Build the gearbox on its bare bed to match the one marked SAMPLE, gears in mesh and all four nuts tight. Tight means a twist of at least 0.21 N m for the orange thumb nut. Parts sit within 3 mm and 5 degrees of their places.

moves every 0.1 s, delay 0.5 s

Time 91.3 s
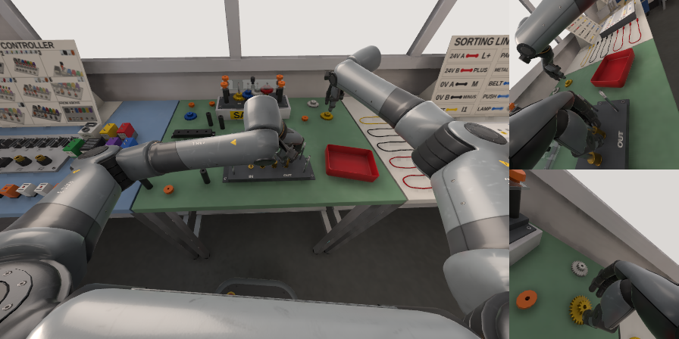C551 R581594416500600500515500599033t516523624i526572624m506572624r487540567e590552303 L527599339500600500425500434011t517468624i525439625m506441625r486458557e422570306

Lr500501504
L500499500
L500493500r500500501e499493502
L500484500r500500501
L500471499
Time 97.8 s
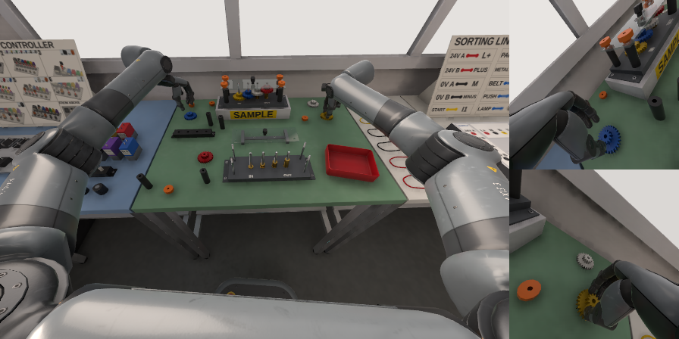C551 R581603416500600500515500599021t517529623i525566624m506567624r487540563e590556302 L429595414500600500466500406033t517478624i526429625m506428625r487460567e410558304

R477468478500493500500i500496499r500501498e522488487
R471471472499492500500t501510498m500493498e522486486
R467475469499491501500
R465479468499490501500r500501499
R465482467499490500500
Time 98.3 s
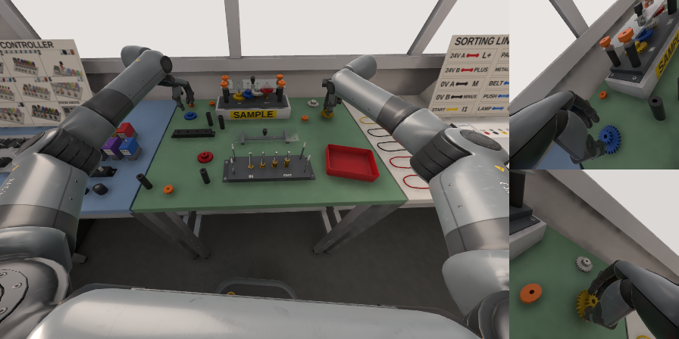C551 R579598415500600500514500599021t517529624i525566624m506566625r487540560e592554301 L429596414500600500466500406033t517478624i526429625m506428625r487460567e410558303

R464483467499490500500
R463484466499490501500
R463485466499490501500
R463487466500490500500
R463488466500489500500
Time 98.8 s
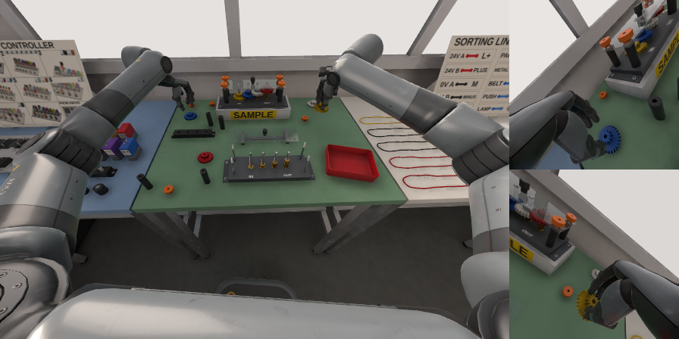C551 R562582398500600500496500600020t517529624i525565624m506566625r487542557e605549293 L429596414500600500466500406033t517478624i526429625m506428625r487460567e410558304

R463489465499489500500e502494499
R462490465499490501500e499493500
R462491465499490501500
R462491466499489500500
R462492466499489500500
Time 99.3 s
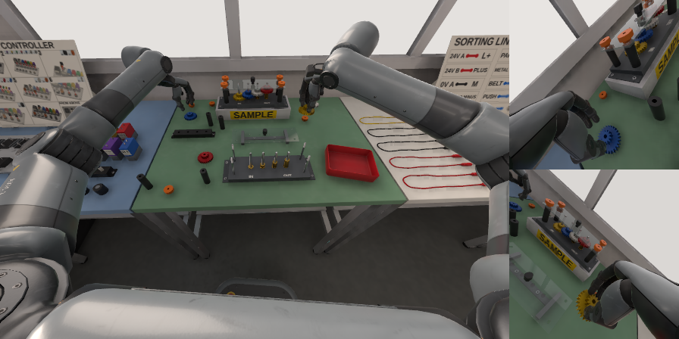C551 R544575382500600501480499598020t517529624i525565624m506566625r487542557e608547290 L429596414500600500466500406033t517478624i526429625m506428625r487460567e410558304

R462494465500490500500t501506498i500498500m500495498r500501500
R463495465500490500500t501507498
R463497466499489500500t501508498i500497499
R467500470499491501500t500507498i500497499
R472502474500492501500
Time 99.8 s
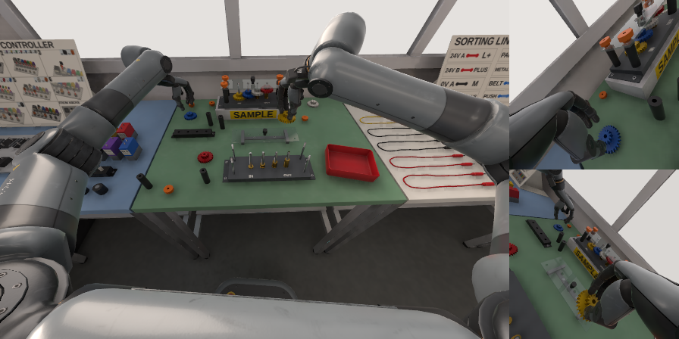C551 R524570362500600500461500592020t517529624i525565624m506566625r487542557e607545291 L429595414500600500466500406033t517478624i526429625m506428625r487460567e410558304

R480505482500494500500i500498500
R489506490e496500504
R496504495e500499501
R499501498500499501500e502499499
Re502501500
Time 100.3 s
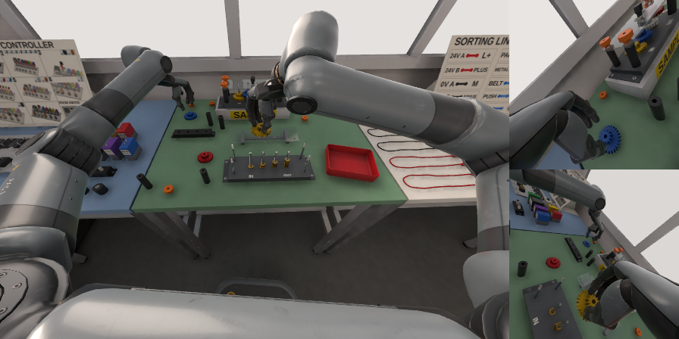C551 R504568344500600500444500583020t517529623i525565624m506566625r486543557e602545296 L429595414500600500466500406033t517478624i526429625m506428625r487460567e410558304

hold
R500501501
R500504501 L501502500
R500508500 L501505500
R499515500 L502511500500499500500
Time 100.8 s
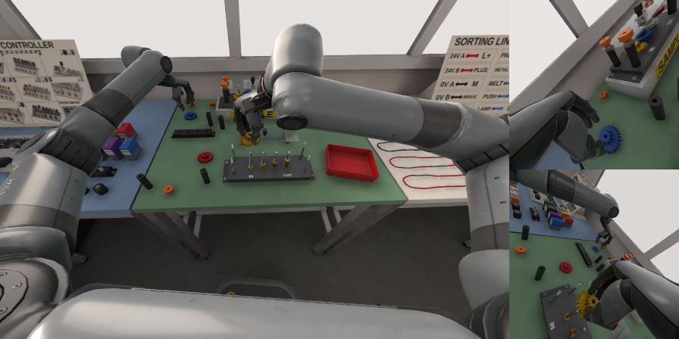C551 R498570338500600500439500580021t517528623i525565624m506566625r486543557e599545297 L429596414500600500466500406033t517478624i526429625m506428625r487460567e410558304

R499521501 L501516501
R500523500500500499500 L501518501
R500522499 L500516500
R500516499 L500511499
R500510499 L500507500
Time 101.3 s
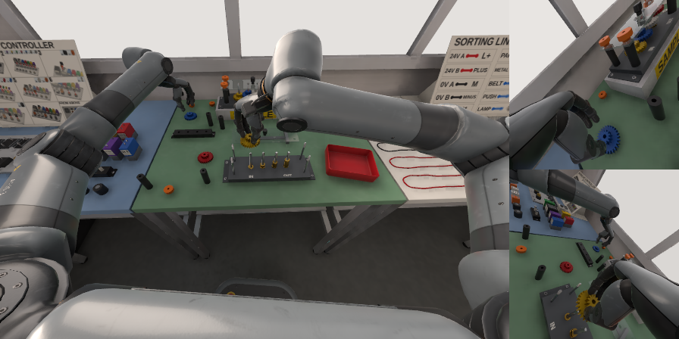C551 R498573338499600500439500579021t517528623i525565624m506566625r486543557e600547297 L429597414500600500466500406033t517478624i526429625m506428625r487460567e410559303

R500504500 L500503500
hold
hold
Lt500496500i500503500m500503500
Lt500494500i499506500m500506500
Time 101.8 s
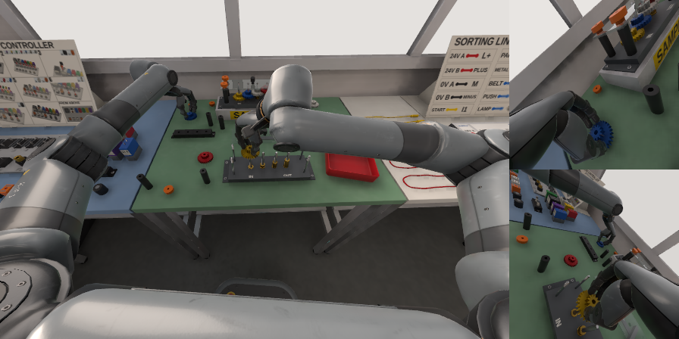C551 R498583339500600500439500579021t517528623i525565624m506566625r486543557e600552297 L429605414500600500466500406033t517478624i526429625m506428625r487460567e411562303

Lt500494500
Lt500499500i499506500m500506500
Lt500498499i500501499m500502499
Lt500493499i500503499m500503499r500500498
Lt501491498i500503499m500503498r500500497
Lt501491498i500504499m500504498
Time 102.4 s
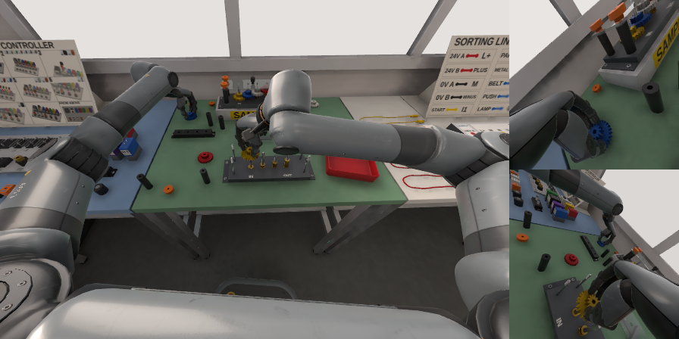C551 R498584339500600500439500579021t517528623i525565624m506566625r486543557e600552297 L429606414500600500466500406028t517475624i526431625m506431625r487460567e411563303

Lt501491498i500506499m500505498r500500497
Lt501491498r500500497
hold
R500501500 Lr500500497
R500504500 Lt501492498i500505499m500503499
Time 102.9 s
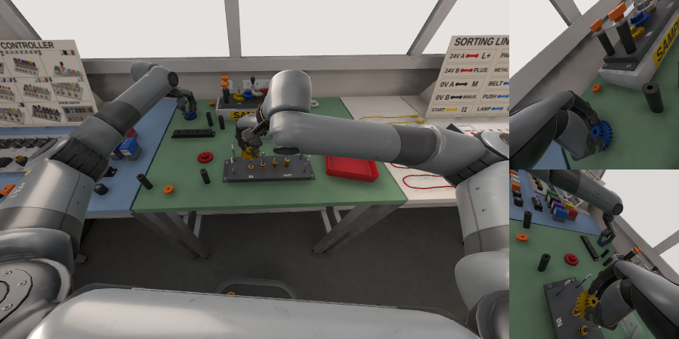C551 R498584339500600500439500579021t517528623i525565624m506566625r486543557e600552297 L429606414500600500466500406021t517472623i525435624m506435625r487460565e411563303

R500508500 Lt501494499i500504499r500500497
R500515500 Lr500499498
R500522500
R500524500 Lr500499499
R500523499
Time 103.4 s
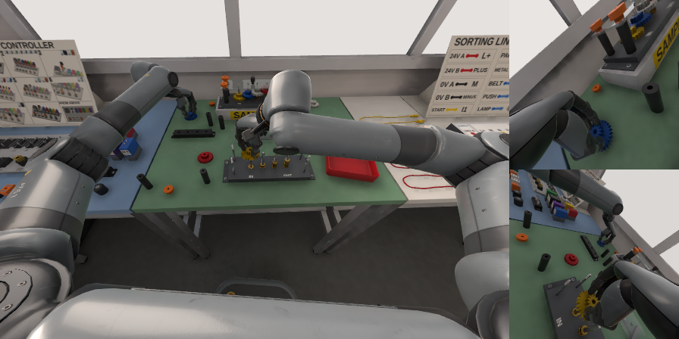C551 R498585339500600500439500579021t517528623i525565624m506566625r486543557e600553297 L429606414500600500466500406019t517471623i525435625m506436624r487460560e411563303

R500516499e501505498 L500493500e498494501
R500510500t501505499m500497499 L501485499m500502500r500499499
R500504500t500502500i500499500m500499500 L504475495
R500501500t500499500i500501500m500501500 L510469490500501500500
R500501500t500499500i500502500 L520469480500502500500
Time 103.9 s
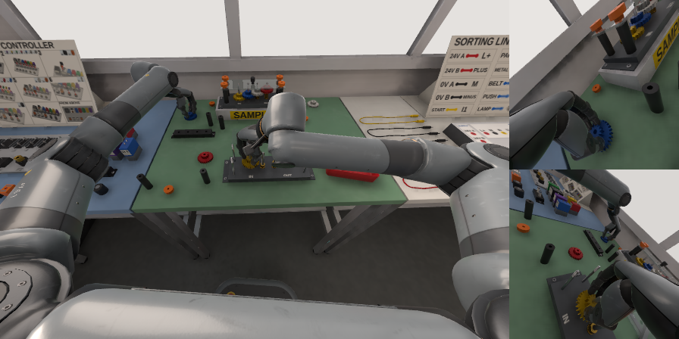C551 R498595339500600500439500579021t517528623i525565624m506566625r486543557e600557296 L429606414500600500466500406020t517472624i525436625m506436624r487459558e411563303

R500500500t500498500i500503500m500502500 L530472471499502500500t501492498m500503499
R500494500t500498500i500503500m500503500 L535476466499503500500t501493498
R500485500t500496500i500504500m500505500 L537479464500503499500t501492498
R500475500i500504500r500500501 L537483463499503499500t501491498i500505499m500504499e487495490
R501469501r500499504 L538483463499503500500m500504498
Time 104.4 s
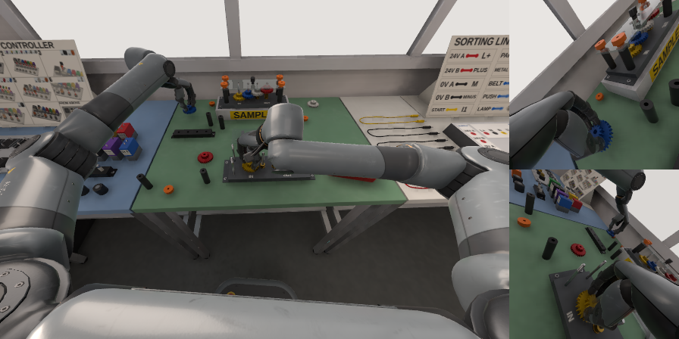C551 R498599339500600500439500579023t517527624i525565625m506566625r486543557e600559295 L433594411500600501466500406020t517472624i525436625m506435625r486458557e408559302

R509469508500501500500r500499505 L539484463499503500500r500499500
R518473517r500499505 L539486462499503500500i500506498
R527476526500501500500r500499505 L539487462499503500500
R534477532500502500500r500499504 L540488462499503500500
R537479535500502500500r500499504 L540489462499503500500
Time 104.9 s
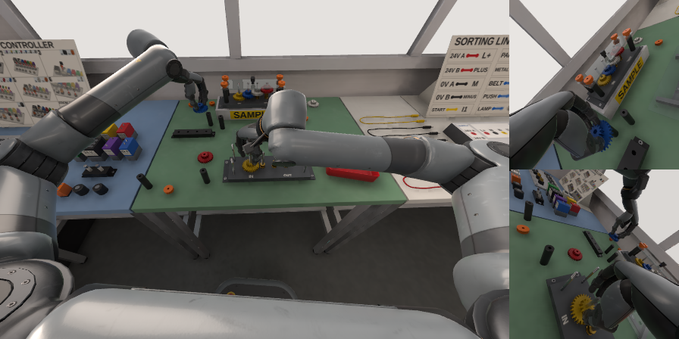C551 R498589339500600500439500579032t517523624i526571625m506572625r486543558e600554296 L454581390500600501460501408019t517471623i525435625m506436625r486458557e398556294

R538480536500502500500r500499502e510487492 L540490462499503499500
R538482536500502500500 L539490462500503499500
R538483536500502500500 L540491462500503500500
R538486536500502500500 L540493462499503500500
R539487537500502500500 L540495462499503500500
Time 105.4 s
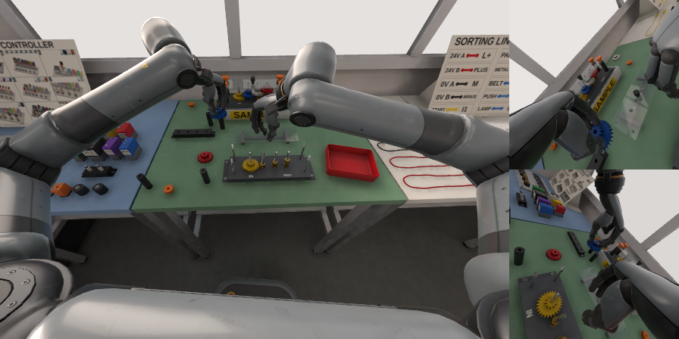C551 R511577351500600500441500581033t517522624i526571625m506572625r487541565e605549293 L474574371500600500456500410019t517472623i525436624m506436624r486457557e397556294

R539488537500503500500 L536498465499503500500
R538489537 L531500470500503500500e517496512
R535493534501502499500 L521503479
R531498530501502499500 L512506487500501500500
R521503521 L506505494t500492498i500504499m500502500
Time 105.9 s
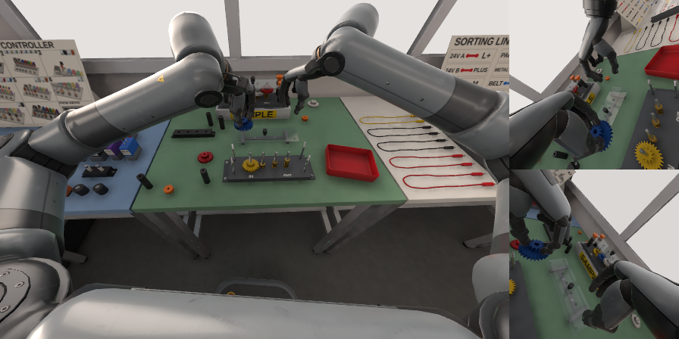C551 R531567372500600499444500583033t517522624i526571625m506572625r487540567e608544291 L496570351500600500451500413019t517472623i525436624m506436624r486457557e403555299

R512506511 Lt500493498i500503499m500501500
R505504504
Li500504499m500502499
Lt501494499m500503499
hold
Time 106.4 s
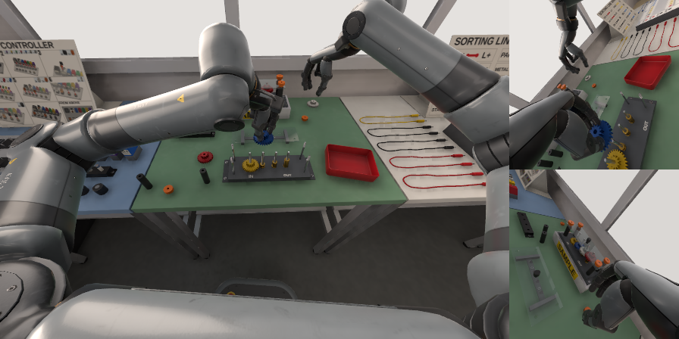C551 R550564390500600499447501585033t517522624i526571625m506572625r487540567e604542294 L508571338500600500448500414019t517472623i525436624m506436624r486457557e410555305

hold
L499502500500498500500
L499506500500496500500
R500500500 L499514500500494500500
L500522499500494500500
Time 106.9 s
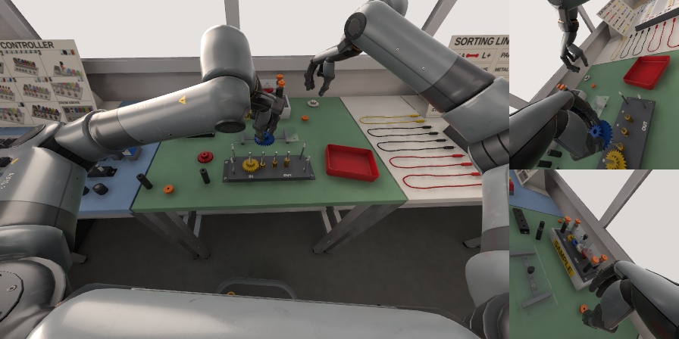C551 R552565392500600500447500585033t517522624i526571625m506572625r487540567e603543295 L508571338500600500448500414020t516471623i525435624m506435625r486457557e411555305

L500525499500496500500
L500523500
L500516500
L500510500
L500505499
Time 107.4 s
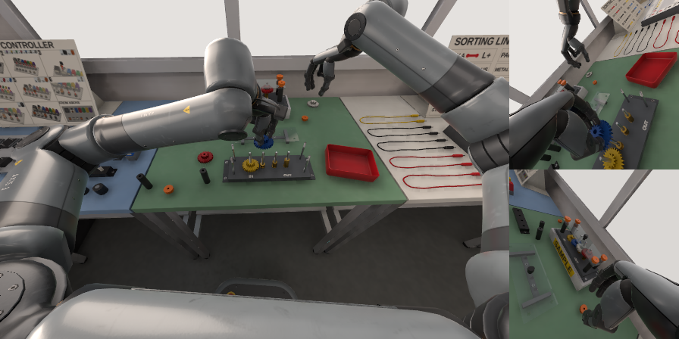C551 R552565392500600500447500585033t517522624i526571625m506572625r487540567e603543295 L508576338500600500454500411020t516472623i525435624m506435625r486457557e411557305

hold
L500500500
hold
L500500500
L500502500
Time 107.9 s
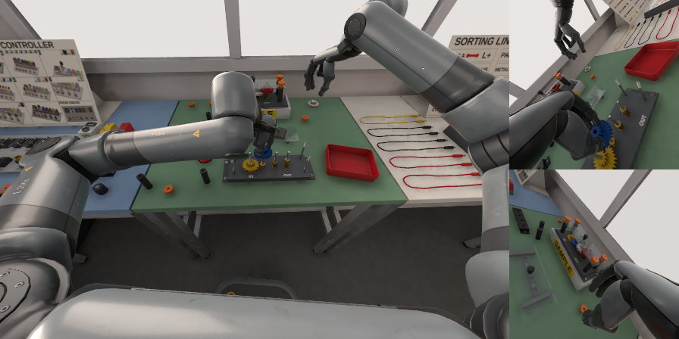C551 R552565392500600500447500585033t517522624i526571625m506572625r487540567e603543295 L508585338500600500456500410020t516472623i525435624m506435625r486457557e410561303

L500506500
L500513500
L501518499
L501520499
L500518500
L499513500t502493498
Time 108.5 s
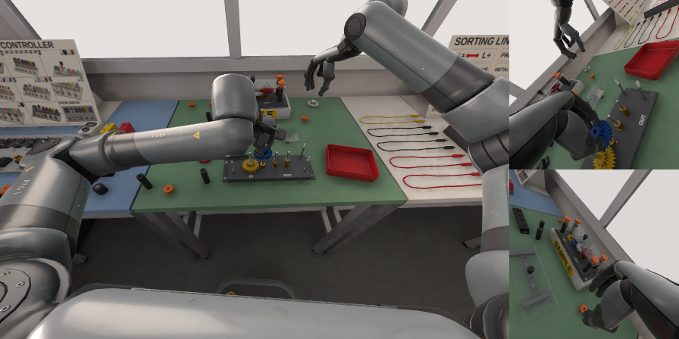C551 R552565392500600500447500585033t517522624i526571625m506572625r487540567e603543295 L508586338500600500456500410020t516472623i525435624m506435625r486457557e410562303

L499508500
L500505500
hold
hold
hold
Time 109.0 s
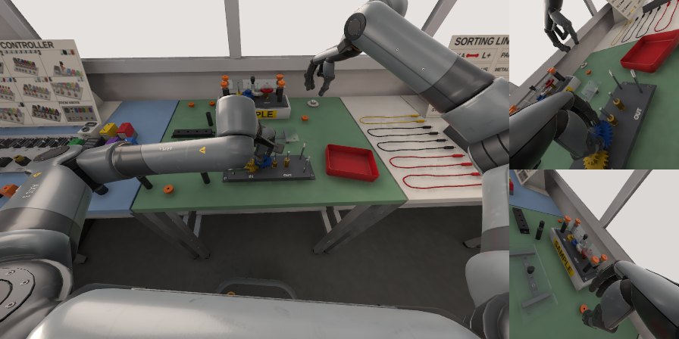C551 R552565392500600500447500585033t517522624i526571625m506572625r487540567e603543295 L508594338500600500456500410020t516472623i525435624m506435625r486457557e409566301

Lt500496500i500502500m500501500
L500500500t500499500i500501500m500501500
Lt500501500i500499500m500499500
L500499500t500502500i500498500m500498500
L499494500t500502500i500497500m500497500
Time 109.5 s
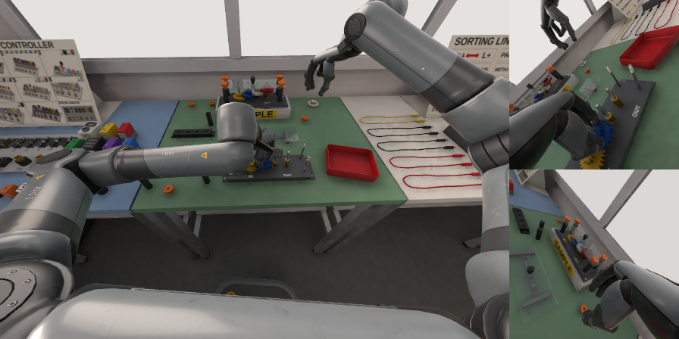C551 R552565392500600500447500585033t517522624i526571625m506572625r487540567e603543295 L508597338500600500456500410020t517471623i525435625m506435625r486457557e409567301

L497485500t500503500i500497500m500497500
L491472502500501501500t500504500i500496500m500495500r500501503
L484462505500502501500r500501505e487478498
L474460508500503500500r500501505
L465464510499504500500i500499500r500501505
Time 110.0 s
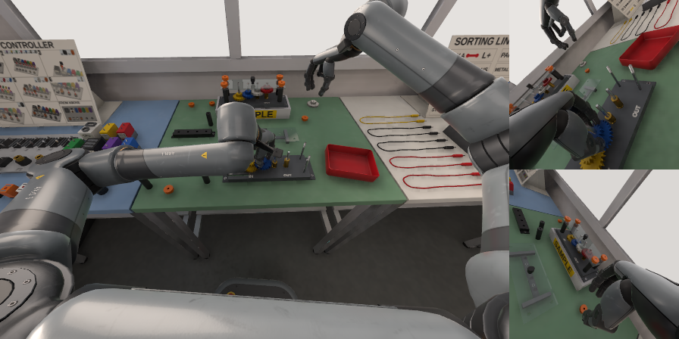C551 R552565392500600500447500585033t517522624i526571625m506572625r487540567e603543295 L508597338500600500456500410023t517473624i525434625m506434625r486457557e409567301

L459469512499505500500r500501504
L456473514500506500500r500501504
L454478514500506499500r500501503
L453482514500506500500
L456487513500506500500
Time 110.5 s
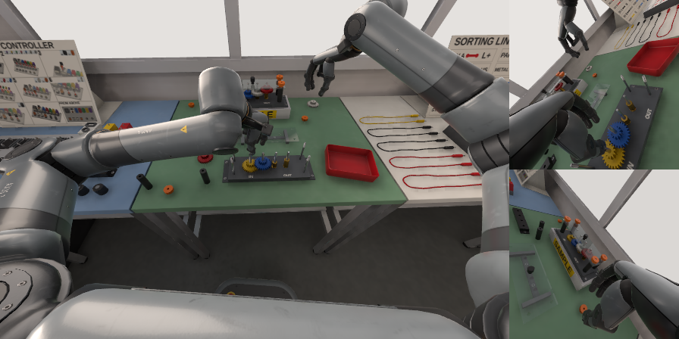C551 R552566392500600500447500585033t517522624i526571625m506572625r487540567e603543295 L501582340500600500454500411032t517477624i526429625m506429625r487458561e404559299

L462492512500505500500
L474497509
L485500505500501500500
L493502502
hold
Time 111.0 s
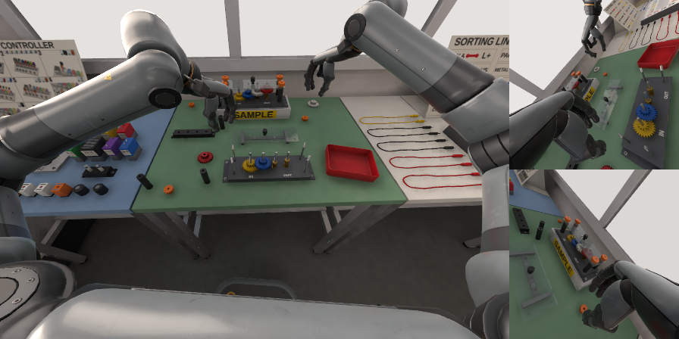C551 R552565392500600500447500585033t517522624i526571625m506572625r487540567e603543295 L477568348500600500444500417032t517477624i526429625m506428625r487460566e389551285

hold
hold
R504502504500503500500
R509505510500505500500
R516514518500508500500
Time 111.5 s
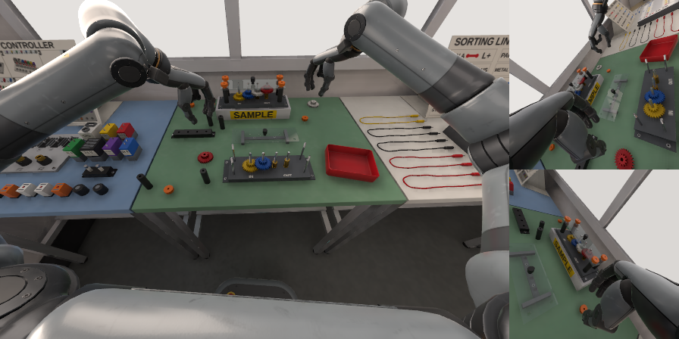C551 R552566392500600500447500585033t517522624i526571625m506572625r487540567e603543295 L464567352500600500440501420033t517477624i526429625m506428625r487460567e384549277

R522524525500511500500
R525532528500513500500
R525535528501513500500e489508509
R521535523501511499500
R516531517501508499500
R510524510501505500500
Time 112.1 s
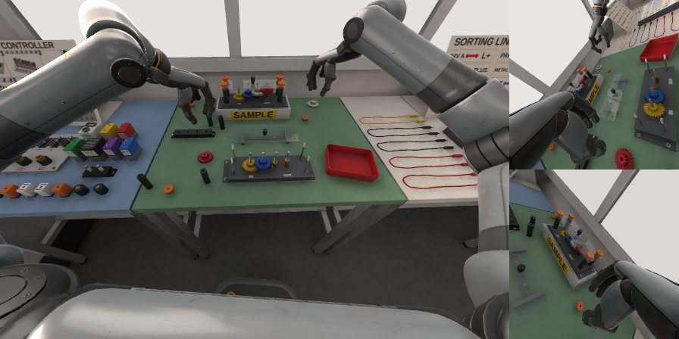C551 R556568396500600500454500589033t517522624i526571625m506572625r487540567e602544296 L464567352500600500440500420033t517477624i526429625m506428625r487460567e384549278

R505515505
R502507502
R500502500
hold
hold
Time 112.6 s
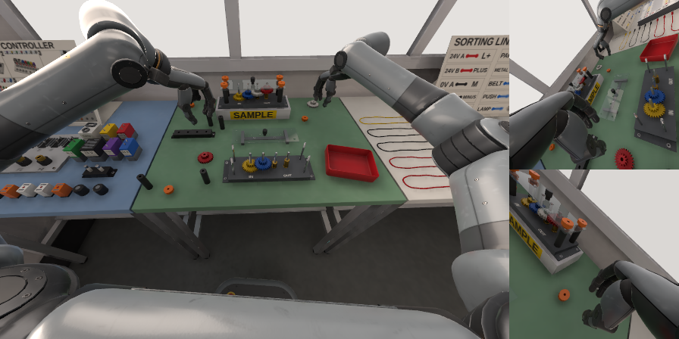C551 R568586410500600499473501596033t517522624i526571625m506572625r487540567e595549300 L464567352500600500440500420033t517477624i526429625m506428625r487460567e384549277

B501500500
B509500500
B524500500
B539500500
B548500499
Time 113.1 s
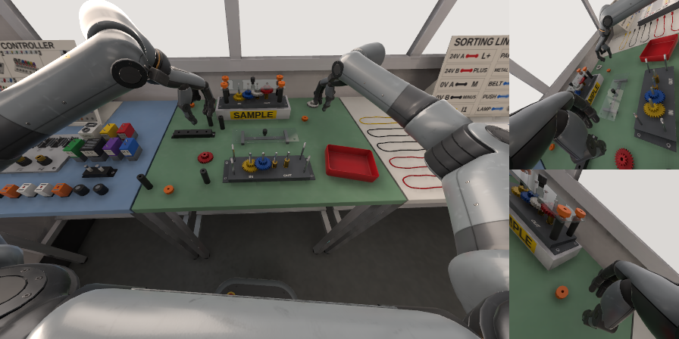C551 R569591411500600500475500597033t517522624i526571625m506572625r487540567e595551300 L464567352500600500440500420033t517477624i526429625m506428625r487460567e384549277

B550500499
B546500499
L500498497500501500500 B535500499
B520500499
hold
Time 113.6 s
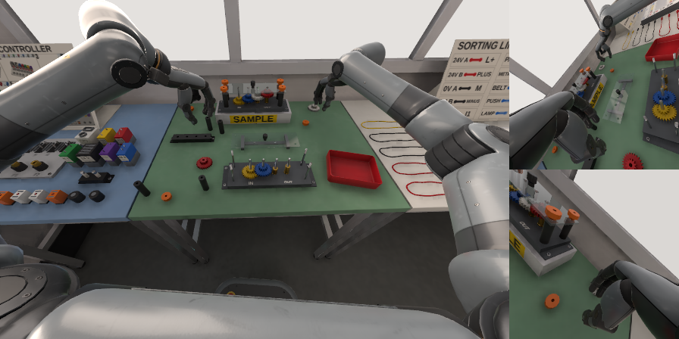C550 R569590411500600501475499597033t517522624i526571625m506572625r487540567e595551301 L464566352500600501440501420033t517477624i526429625m506428625r487460567e384549279

hold
hold
hold
hold
hold
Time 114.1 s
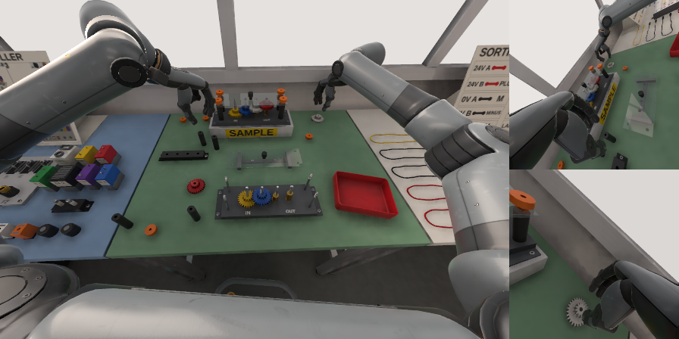C551 R569591411500600499475500597033t517522624i526571625m506572625r487540567e595551299 L464567351500600499440500420033t517477624i526429625m506428625r487460567e384549276

L500499499
hold
hold
hold
R500502500
